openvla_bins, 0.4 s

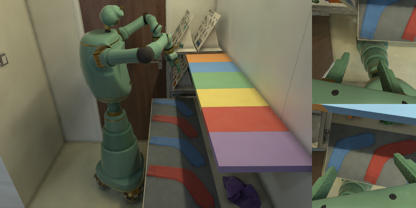R 131 -243 1539, 35 75 56, 36 45 -82, 110. L 9 -361 1754, 3 87 48, -20 48 -85, 55. Base. Camera 1767, -3 -87 -49

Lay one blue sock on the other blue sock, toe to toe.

129 154 142 128 128 128 255 129 153 142 128 128 128 128 128 128 128
